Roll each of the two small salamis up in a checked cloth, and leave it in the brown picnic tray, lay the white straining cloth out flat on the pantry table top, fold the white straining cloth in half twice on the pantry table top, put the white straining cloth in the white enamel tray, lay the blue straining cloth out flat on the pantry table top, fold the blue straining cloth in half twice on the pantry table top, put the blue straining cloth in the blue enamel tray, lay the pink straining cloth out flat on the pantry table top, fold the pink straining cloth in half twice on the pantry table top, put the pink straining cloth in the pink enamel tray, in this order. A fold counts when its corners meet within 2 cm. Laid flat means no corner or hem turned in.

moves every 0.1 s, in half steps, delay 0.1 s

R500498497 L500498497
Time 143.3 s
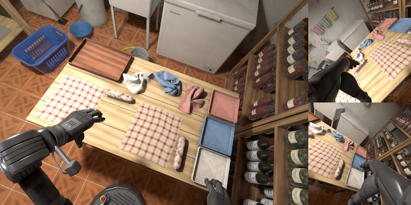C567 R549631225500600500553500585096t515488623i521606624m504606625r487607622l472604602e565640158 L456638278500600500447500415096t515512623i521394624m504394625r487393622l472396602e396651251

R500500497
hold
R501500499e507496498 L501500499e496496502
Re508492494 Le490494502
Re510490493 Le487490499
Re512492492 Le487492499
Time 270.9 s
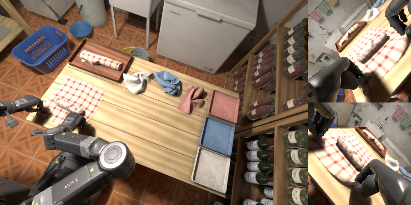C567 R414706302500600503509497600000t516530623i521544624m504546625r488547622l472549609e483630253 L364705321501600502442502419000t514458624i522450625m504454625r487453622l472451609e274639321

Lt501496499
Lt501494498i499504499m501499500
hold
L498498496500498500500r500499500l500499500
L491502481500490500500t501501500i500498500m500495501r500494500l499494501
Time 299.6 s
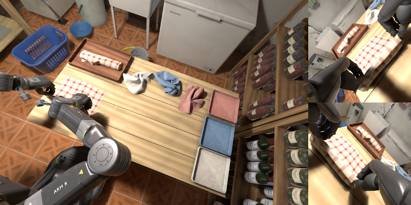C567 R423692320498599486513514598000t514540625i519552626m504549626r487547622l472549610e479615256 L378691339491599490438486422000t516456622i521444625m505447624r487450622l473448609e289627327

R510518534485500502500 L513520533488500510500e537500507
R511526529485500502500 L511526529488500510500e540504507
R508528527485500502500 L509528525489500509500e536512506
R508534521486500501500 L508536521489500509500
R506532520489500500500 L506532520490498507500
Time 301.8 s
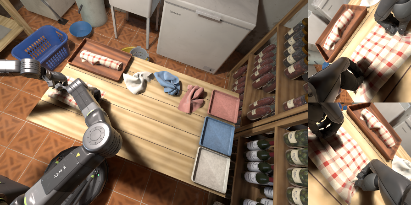C567 R428706334495593463512537592000t514540625i519552626m504549626r487547622l472549610e471624268 L383706352476593471442463427000t516456622i521444625m505447624r487450622l473448609e305633329

hold
hold
hold
R499496499
hold
hold
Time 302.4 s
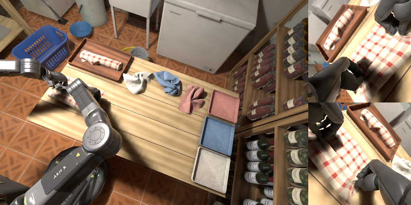C567 R428706334495593463512537592000t514540625i519552626m504549626r487547622l472549610e471624268 L383705352476593471443463427000t516456622i521444625m505447624r487450622l473448609e305633329

hold
R503488500t503522491i500487495m500495497r500502500l500502500e497490500 L496488504t501489496i500510497m500501500r500499500l499499500e504500501
R509478502501500499500t502508496i501498499m500505499r500508500l499508500 L493478510t500500499i500501499m500495501r500492501l499493500e493488499
R512466505507500498500t502493499i502512501m500513501r499521502l498518501 L486466515504498496500t499513502i500492500m499488501r500486501l500488500
R511460502510500498500t501487500i501514500m501516500r500515500l499520500 L482460516508496494500t498517502i500489500m499486501r501489500l500485500
R512452505511500500500t501483500i501516499m500515500r501508499l501513499 L479454516510494493500t499517503i500489501r501491499
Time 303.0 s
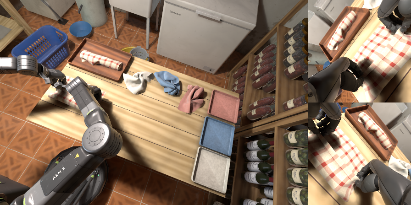C567 R430701335496594466513535593003t515539624i521557626m504557626r487560623l471561610e471622267 L382701355478594473443465426007t516462623i521440625m504440625r487440622l472439609e304631329

R510454504511500500500t500490500i500508499m500508499r501505499 L481452515510494493500t500509501i500495500r500494499l500494500
R508458500513500498500i500503499r500504500 L479458514510496493500t500503500
R502464491514502497500t499500500i500499500e513474477 L476460514510496493500
R494470480515502498500t500501500 L466468510512498492500
R485480469515502498500t500501500 L456474506512500492500e449488488
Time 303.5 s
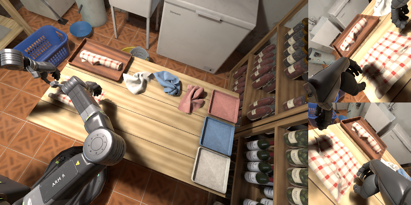C567 R432691335497597477514524596027t515526624i521568625m504568625r488568622l473570609e475616262 L377691360486597480444476421026t515474624i521433625m504432625r487432621l472431609e295627328

R480484465518502498500 L453476503511500491500
R482484464520502496500 L453478503512500490500
R483486462518502498500 L452480505514500491500
R482484464518502498500 L452480505514500491500
R480486465518502498500 L453480503511500491500
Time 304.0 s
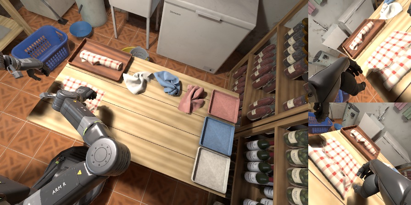C567 R427687327499600493516507598026t515526624i521567626m504568625r488568622l473570609e479613255 L365685362493599492442490419026t515474624i521433625m504432625r487432621l472431609e280625323

R482486467517502496500 L453482503511500491500
R486490474514502497500 L462484503510500493500
R491492481510500498500 L475490501507500495500
L489494500
hold
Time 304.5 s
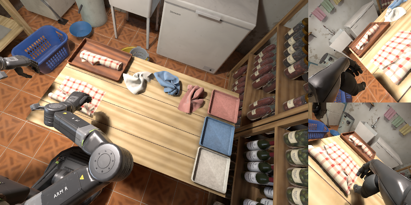C567 R423685321501600506517494598026t515526624i521567626m504568625r488568622l473570609e482614251 L356682363500600500442500418026t515474624i521433625m504432625r487432621l472431609e267626318

hold
R500498497
hold
hold
Rt508490501i500505500m500506500r500506500l500507500
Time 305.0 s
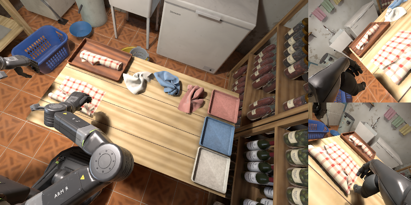C567 R424685321501600505517495598026t515526624i521567626m504568625r488568622l473570609e482614251 L356682363500600500442500418026t515474624i521433625m504432625r487432621l472431609e267627317

Rt506480501i499509501m500507501r501509502l502504500
Rt506480501i499509501m501509502r501509501l501508500
Rt505479499i500509501m501509502r500509501l501508499
Rt505480498i501509501m501509502r499509501l500508499
Rt506482497i502509500m500509501r499509500l499508499
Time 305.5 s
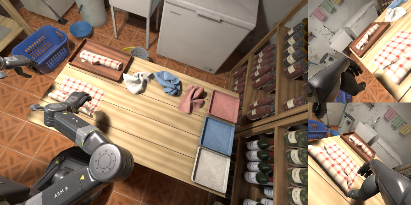C567 R424685321501600505517495598062t524502625i521579627m505579627r488579623l474580609e482614251 L356682363500600500442500418026t515474624i521433625m504432625r487432621l472431609e267626317

Rt506485497i501509500m500510501r499509500l498508499
Rt506486495i501509499m500510500r499509500l498508499
Rt507487494i501509499m500510500r499509499l498508498
Rt507487493i501509499m500510500r499509499l498507498
Rt507491494i501509498m500510499r499509499l498507497
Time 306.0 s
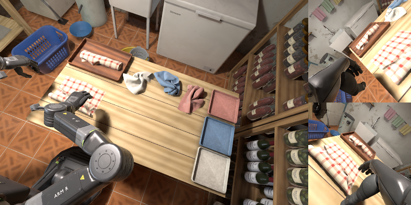C567 R424685321501600505517495598096t534478619i523593626m505594628r486594623l472593607e482614251 L356682363500600500442500418026t515474624i521433625m504432625r487432621l472431609e267626317

Rt507495496i500509498m500510499r499509498l498507497
Rt508497496i500509497m500510498r500509498l498507497
Ri500509497m500510498r500509497l498507497
Rt507500498i501509497m500510498r500509497l498507496
R501500499t504500499i501509496m500510497r499509497l498507496
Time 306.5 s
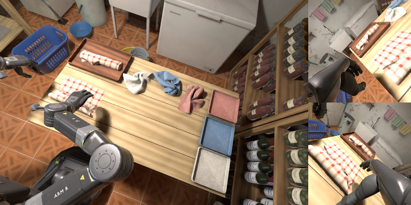C567 R424685321501600505517495598096t545471612i523607623m505610626r486608620l468604602e482614251 L356682363500600500442500418026t515474624i521433625m504432625r487432621l472431609e267626317

Ri501509496m500510497r499509496l498507496
Rt504500499i501509496m500509497r499509496l498506495
Rt506500498i501509495m500509496r499509496
R500498497t507500498i501507496m500509496r499509495l499502498
Rt508500497i500505497m500509496r499508495
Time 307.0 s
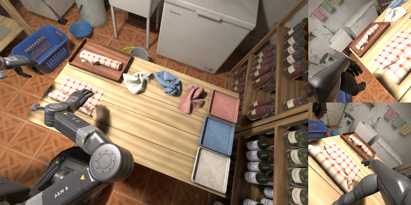C567 R424685322501600505517495598096t551471611i525620617m505624622r485621615l466611597e482614251 L356682363500600500442500418026t515474624i521433625m504432625r487432621l472431609e267627317

R493502496503502500500t508499496i500506496m500509495r499508495l499503498
R480510495507504498500t509497494i500505496m500509494r499508494
R466522493513506495500t509498494m500509494r500508494e479514538
R453530492517510494500t509499494i501505496m500508494r500508494l499502498e465518555
R446534491517512494500t509500495i501506495m500508494r500506495l499502498
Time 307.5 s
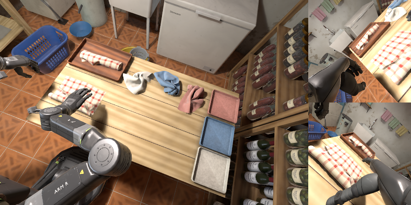C567 R419688321503599511520489597096t566473606i525629611m505640613r483635606l465614596e480616255 L356682363500600500442500418026t515474624i521433625m504432625r487432621l472431609e267626317

R442536492518510495500t507501496i501506495m500507494r499505496l499502498
R444534492520510494500t506500496i501505495r499504496l499502498
R444536489520510494500t507499494i500505495m500504497l499502497
R446534491520512494500t507500495i500505495r500503497l499502497
R446536491521512495500t507501494i500505494m500502498l499504496e424554558
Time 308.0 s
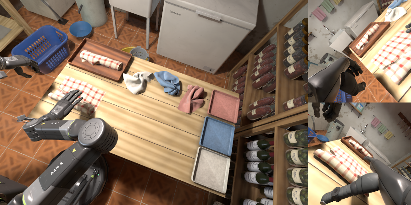C567 R405697320510596527528472592096t578475599i526638603m505649606r482643599l464617592e467626271 L356682363500600500442500418026t515474624i521433625m504432625r487432621l472431609e267627317

R446536491520510494500t507500494i501505495m500503498l498506494
R447538489520510494500t506499494m500503498l498505494
R452542491518510495500t504500496m500502497
R463546493514508497500t506499494i500501498m500501499
R477542495507504498500t506499493i500502497e454540512
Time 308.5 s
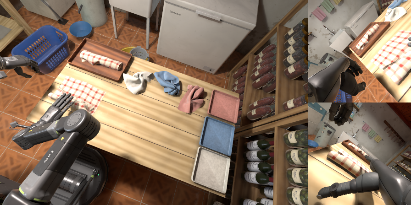C567 R392707319518589541535455582096t588479592i527644597m505652603r482645598l462623585e447641284 L355682363500600500442500418026t515474624i521433625m504432625r487432621l472431609e267626317

R490534496
R498520496t504498494m500501499
R501512496500500500500t504496492m500502498
Rt502494491m500502497
Rt502495492m500502497
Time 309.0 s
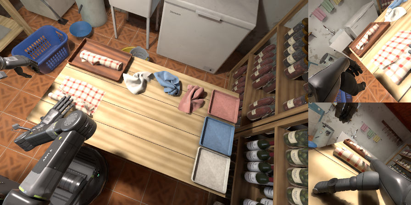C567 R390714319518589543536454581096t599483582i527644597m505655601r482645598l462623584e442648285 L356682363500600500442500418026t515474624i521433625m504432625r487432621l472431609e267626317

Rm500503496
Rt502501498m500503496
Rt503504499
R504496498t504505499
R504496498t504505498
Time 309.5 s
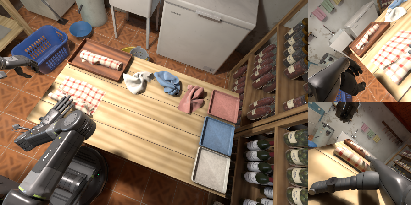C567 R390714319519588543536453581096t602481576i527644597m505656599r482645598l462623584e441648285 L356682363500600500442500418026t515474624i521433625m504432625r487432621l472431609e267626317

Rt504503496
Rt504501492
Rt504501492
Rt504501493
Rt502501497
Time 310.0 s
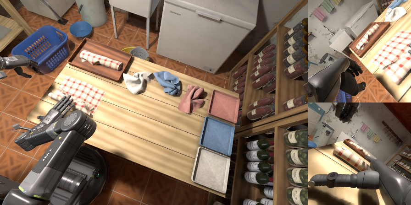C567 R390714319519588543536453581096t609487568i527644597m505656599r482645598l462623584e442648285 L356682363500600500442500418026t515474624i521433625m504432625r487432621l472431609e267626317

Rt502501497
Rt503501493
Rt504502493
Rt504503492
Rt503502493
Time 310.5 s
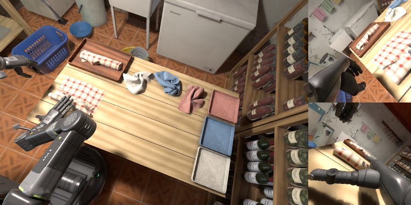C567 R390714319519588543536453581096t614493561i527644597m505656599r482645598l462623584e442648285 L356682363500600500442500418026t515474624i521433625m504432625r487432621l472431609e267626317

Rt503501491
Rt503502491
Rt503503492
Rt503503492
Rt502503492i500503497
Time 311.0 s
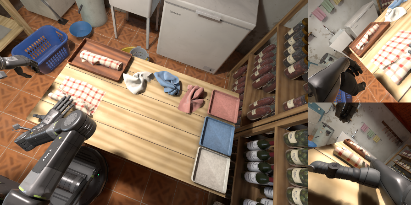C567 R390714319519588543536453581096t619498549i527644597m505656599r482645598l461623584e442648285 L356682363500600500442500418026t515474624i521433625m504432625r487432621l472431609e267626317

Rt502502490
Rt501500491
Ri500499501
Rt501502495i500497503
hold
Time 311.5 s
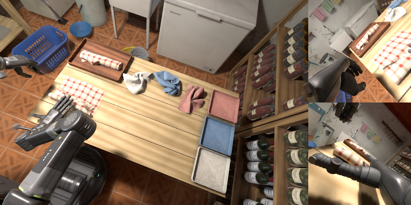C567 R390714319519588543536453581096t622501538i527645594m505656599r482645598l461623584e442648285 L356682363500600500442500418026t515474624i521433625m504432625r487432621l472431609e267626317

R500498497t501502496
hold
hold
hold
R501512499e503520494
R500528497e507542487
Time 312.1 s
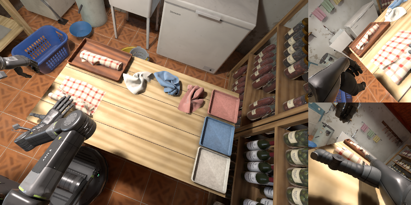C567 R390714319519588543536453581096t623505534i527643597m505656599r482645598l461623584e442648285 L356682363500600500442500418026t515474624i521433625m504432625r487432621l472431609e267626317

R500536497e508554483
R500534497e509552481
R503522497e507532487
Rr500497504e503514494
R503508497r499495507
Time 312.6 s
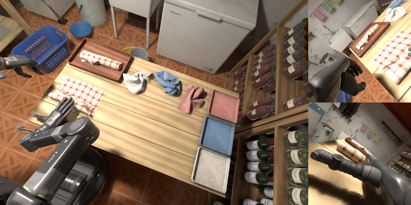C567 R390720319519588544536452580096t623505534i527647592m505657598r483648593l461623584e443658281 L356682363500600500442500418026t515474624i521433625m504432625r487432621l472431609e267626317

Rr499494507 L501498499
Rr499493508
Rr498496505
Rr499493508
R506508505
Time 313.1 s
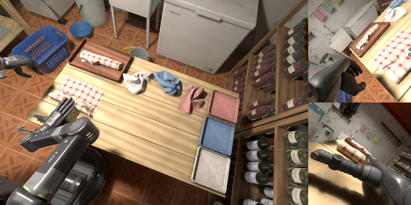C567 R390720319520587545535451580096t623505534i527647592m505657598r482648594l461623584e443659281 L355682363500600500442500418026t515474624i521433625m504432625r487432621l472431609e267627317

R511508515r499494507e515508489
R515510525r499493508e523516483
R517512532e526520481
R518510536e525520479
R518510536r500494507
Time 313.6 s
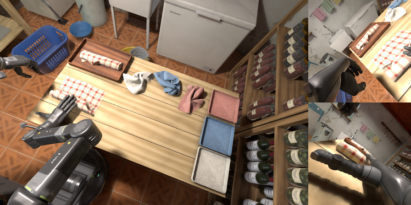C567 R392721324521587545535451580096t623505534i526646593m504657598r482647595l461625582e446661279 L355682363500600500442500418026t515474624i521433625m504432625r487432621l472431609e267626317

R520512537r501494507
R518510536r502495505l500497504
R518510536r502496504l499497504
R518510536r503497503l498497504
R520510537r502499501l499497504e507490501
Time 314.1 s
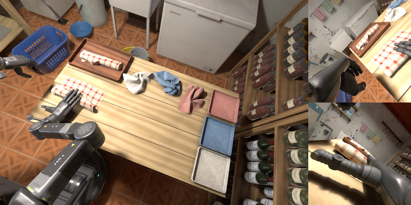C567 R396721334521587544535451580096t623505534i527644596m504657598r482643599l461626582e449661278 L355682363500600500442500418026t515474624i521433625m504432625r487432621l472431609e267626317

R518510536r501501499l501497505e504490501
R518510536r499502498l501495506e504492501
R518510536e503496500
R518510536e501496501
R518508536l501498503
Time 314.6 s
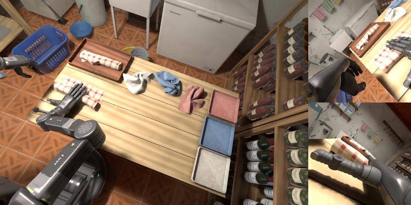C567 R401721344521588543535452580096t623505534i527643596m504656599r483644598l461624584e450658278 L355682363500600500442500418026t515474624i521433625m504432625r487432621l472431609e267626317

R518506536
R518506536l500498503
R516506536
R516506536l500499501e493496505
R514504535l499502497
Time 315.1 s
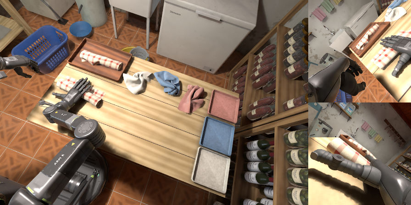C567 R406722354520588542535453581096t623505534i527643596m504656599r483644598l460623585e450657278 L356682363500600500442500418026t515474624i521433625m504432625r487432621l472431609e267626317

R516504536l499502497
R518504536l500501499
R518506536l502499501
R515508531l502499502
R511508521
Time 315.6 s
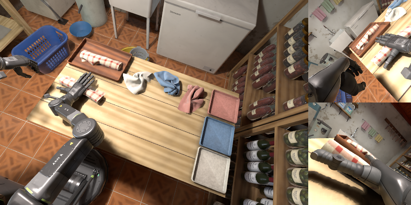C567 R410721364519588543536453581096t623505534i527643597m504656599r483644598l460624584e449656279 L355682363500600500442500418026t515474624i521433625m504432625r487432621l472431609e267626317

R503508508
Rl500501498
Rl499502497
hold
Rl499502497
R497496494l499502497e500492503
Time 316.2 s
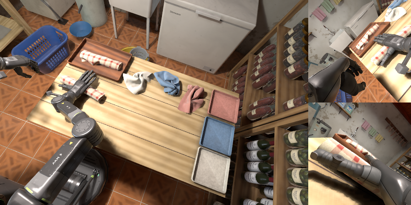C567 R411721367519589542536454581096t623505534i527643597m504656599r483644598l461624584e448656280 L355682363500600500442500418026t515474624i521433625m504432625r487432621l472431609e267626317

R494472486e509478502
R484456464e517476499
R469458430l500502497e521482495
R458480401e514498494
R456498391e505512494
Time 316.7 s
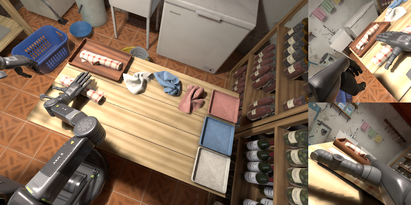C567 R408715360519588543536453581096t623505534i527643597m504656599r483645598l461625583e451652280 L355682363500600500442500418026t515474624i521433625m504432625r487432621l472431609e267626317

R462518405e497524494
R475538439e487532496
R486540468
R497524486
Ri500498503
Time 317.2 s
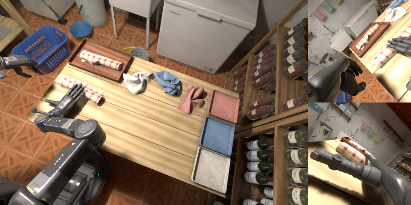C567 R400720341519588544536452580096t623505534i527645594m504656599r483647595l461625583e451657278 L355682363500600500442500418026t515474624i521433625m504432625r487432621l472431609e267626317

hold
hold
Ri500495506
Ri500494507 Lt500502500i500498500m500498500r500498500l500497500
R503506503 L504498501t500508500i500492500m500492500r500492500l500492500
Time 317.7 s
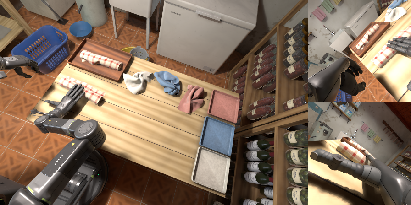C567 R399720341520587544535452580096t623505534i527646593m505657598r483648594l461625583e451658278 L355682363500600500442500418026t515474624i521433625m504432625r487432621l472430609e267626317

R509508511i500494507 L509498505500498500500t500513500i500487500m500487500r500487500l501489500
R514510521497500500500i500494507 L513500509503496500500t500517500i500483500m500484500r500485501l500484500
R518512528i500494507 L515500514503496500500t500518500i500482500m500483500r500483500l500486499
R518512530i500494507 L516500518501496499500t500515500i500486500m501486500r500485500l500489498e520494511
R517510532497500503500i500495506 L521500519501496499500l500493497
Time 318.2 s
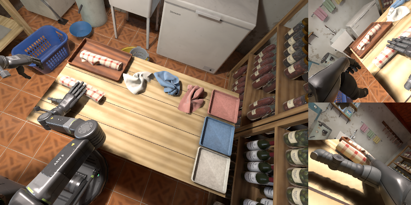C567 R402720346521587545535450579096t623504534i527645595m505657598r483646596l461626581e451658278 L358682366500600501444501417068t515494624i521411625m503412625r487412622l472410609e269627319

R518510533i500497503e497494503 L519500520504494498500
R517512535499500501500i500498502e496494504 L521500519i500499500m500499500
R517510535i500499501 L519500520501494499500
R515510533 L521500519501494499500
R517508532497498503500 L521498519504496498500
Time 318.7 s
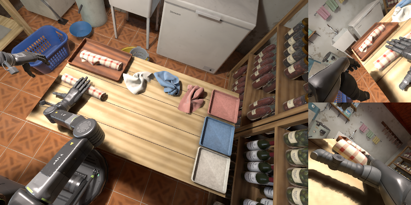C567 R406721355522586546535449579096t623504534i527644596m504657598r482645597l460628579e450656279 L363683371501600502448503415080t515501624i521406625m504406625r487405622l473408608e275626321

R517508532 L519500518504496498500
R515506533500498503500 L519500518503494500500
R515506533e490498505 L519500518503494500500
R515506533501500501500e489498506 L519500518503496497500
R515506533e487502505 L519502518503496497500
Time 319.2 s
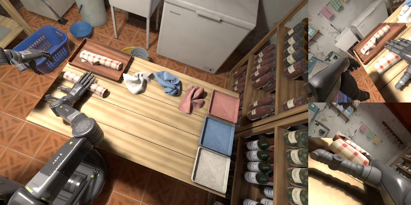C567 R411721364522586546535449579096t623504534i527643597m504656599r482645597l460628579e448656280 L367683377502600505452505413080t515501624i521406625m504406625r487405622l473408608e281627324

R514504532e490504505 L518502519503494500500
R514504532500498503500e490500505 L519498518503494500500
R514502535503498503500 L521500519503496500500
R514500535 L521498519504496498500
R511502526 L516500515
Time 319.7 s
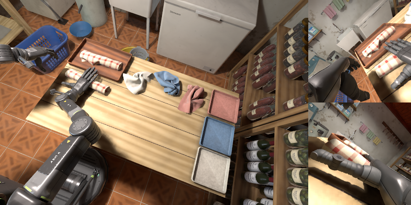C567 R415721374522585548534448578096t623504534i527643597m504656599r482645597l461626581e446656281 L372684382503600507455507411080t515501624i521406625m504406625r487405622l473408608e286628326

R509500517501500501500 L510500509501496499500
R505500507 L506498503
hold
L501496499
R501502499
hold
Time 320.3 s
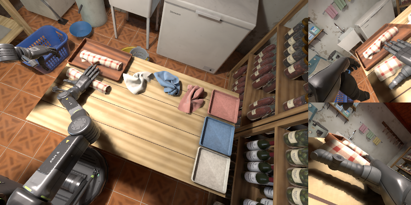C567 R416721377522585548534447578096t623504534i527643597m504656599r482645597l461626582e444656282 L374684384503600508457509410080t515501624i521406625m504406625r487405622l473408608e289628327

hold
R507480493 L506500497503500500500
R516456485 L510502495504500498500
R529434475e551452489 L521504492506500497500
R537430463499498501500e560446482 L533504487508500497500
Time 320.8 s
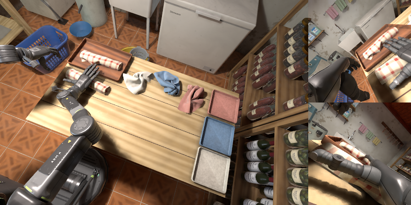C567 R418716376522585548534447578096t623504534i527643597m504656599r482645598l461626582e447654281 L375685384504599510457510410080t515501624i521406625m504406625r487405622l473408608e290629327

R553446448496494502500e579446464 L554506479
R568468438492492503500 L574510473
R577482432489490503500 L587510471e573506510
R575484433489490503500 L587506471e578502507
R574484432489490503500 L584506471e577504503
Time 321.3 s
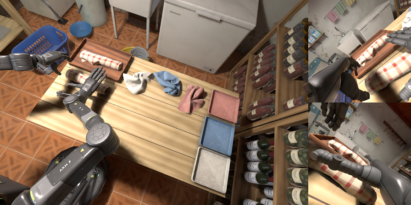C567 R433706362517588545530452582096t623504534i527643597m504656599r482645598l461626582e467642271 L392687379505599513457514411080t515501624i521406625m504406625r487405622l473408608e301631329

R572484431489490503500 L582510473e575508498
R572486431487490505500 L580512473e578512495
R572482431487490505500 L577514473e578516493
R564478428487490505500 L561528478e560522491
R554476424487490505500 L542548484e549530491
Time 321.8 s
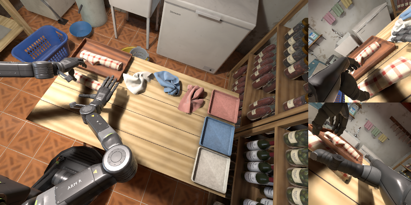C567 R452702344510592537524462589096t623504534i527643597m504656599r482645598l461626582e485633251 L413691373505599513457513411080t515501624i521406625m504406625r487405622l473408608e321633328

R546470420486490503500 L522568491e531540490
R541468421485490502500e530470405 L511578494e525546491
R530474435487492502500e521486421 L503564497e515538492
R519482455490494502500e512496446 L501544499
R509490478e505494474 L501520499
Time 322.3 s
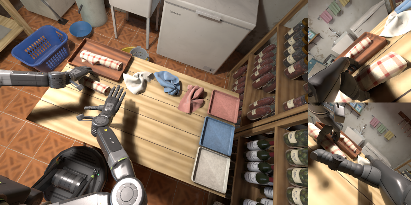C567 R462696325505596527518472594096t623504534i527643597m504656599r482645598l461626582e494626227 L418707371505599513457514411080t515501624i521406625m504406625r487405622l473408608e329642326

R503494494497498500500e501496493 L499506499
hold
hold
hold
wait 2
R496498499 L496496499
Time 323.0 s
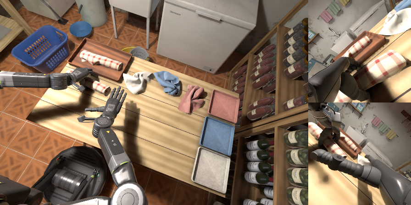C567 R463696323505597525516474595096t623504534i527643597m504656599r482645598l461626582e494626224 L418709371505599513457514411080t515501624i521406625m504406625r487405622l473408608e330643326

hold
hold
hold
Lt500496500i500503500m500503500r500503500l499504501
Lt500490500i500509500m500508500r500508500l499509501
Lt500487500i500512500m500512500r500512500l499512501
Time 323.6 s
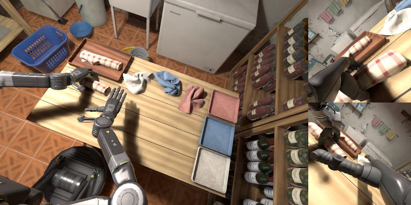C567 R463696323505597525516474595096t623504534i527643597m504656599r482645598l461626582e494626224 L418709371505599513457514411076t515499624i521408625m504407625r487407622l473412609e329643326

R497496500 Lt500487500i500512500m500512500r500512500l500508499
Lt500488500i500512500m500512500r500512500l500508499
Lt500490500i500512500m500512500r500512500l500510500
Lt500490500i500512500m500512500r500512500l500505500
Lt500490500i500505500m500505500r500505500l500505500
